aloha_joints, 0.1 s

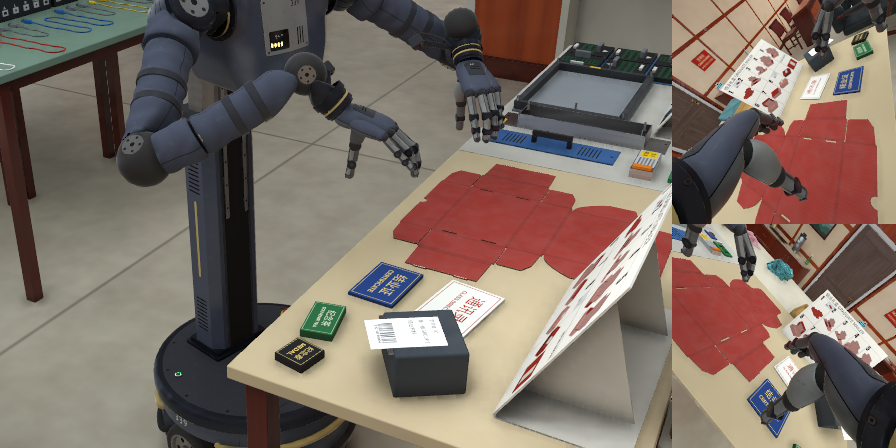R joints 40 45 -37 125 50 -74 21, 500 -130 987, 14 10 -99, 80 57 17, 96, tips 15 -12 123, 21 106 124, 4 106 125, -13 107 122, -28 104 102. L joints 39 47 -36 126 51 -73 21, 499 141 987, 15 -10 -98, -81 56 -18, 96, tips 15 12 123, 21 -106 124, 4 -106 125, -13 -107 122, -28 -104 102. Torso joints 700. Base. Camera 1419 -1245 1624, -60 65 -46, 73 68 1
[0.678, 0.820, -0.633, 2.198, 0.888, -1.268, 0.370, 1.00, 0.015, 0.012, 0.123, 0.021, -0.106, 0.124, 0.004, -0.106, 0.125, -0.013, -0.107, 0.122, -0.028, -0.104, 0.102, 0.690, 0.781, -0.642, 2.186, 0.878, -1.291, 0.365, 1.00, 0.015, -0.012, 0.123, 0.021, 0.106, 0.124, 0.004, 0.106, 0.125, -0.013, 0.107, 0.122, -0.028, 0.104, 0.102, 0.700, 0.000, 0.000, 0.000]

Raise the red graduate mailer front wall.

[0.679, 0.819, -0.634, 2.199, 0.886, -1.270, 0.371, 1.00, 0.015, 0.012, 0.123, 0.021, -0.106, 0.124, 0.004, -0.106, 0.125, -0.013, -0.107, 0.122, -0.028, -0.104, 0.102, 0.689, 0.782, -0.641, 2.187, 0.878, -1.289, 0.366, 1.00, 0.015, -0.012, 0.123, 0.021, 0.106, 0.124, 0.004, 0.106, 0.125, -0.013, 0.107, 0.122, -0.028, 0.104, 0.102, 0.700, 0.000, 0.000, 0.090]
